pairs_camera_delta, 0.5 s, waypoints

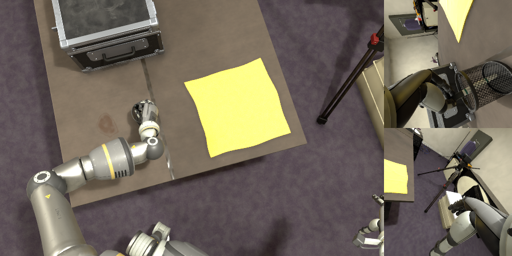R 462 225 813, 1 21 98, 50 -85 17, 81, tips 13 -10 103, 18 89 104, 3 89 105, -11 90 102, -24 88 86. L -183 -70 1093, -69 -33 64, -54 82 -17, 6, tips 12 -27 104, 19 -45 106, 5 -46 105, -9 -36 47, -18 -35 43. Camera 1181, -1 -21 -98

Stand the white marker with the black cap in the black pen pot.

R: position x=+0 y=+0 z=+0 | L: position x=+0 y=+0 z=+0 grip=+6 thumb thumb_x=+0 thumb_y=+4 thumb_z=+0 index index_x=+0 index_y=-4 index_z=+0 middle middle_x=+0 middle_y=-4 middle_z=-1 ring ring_x=+0 ring_y=+0 ring_z=+0 little little_x=+0 little_y=+0 little_z=+0
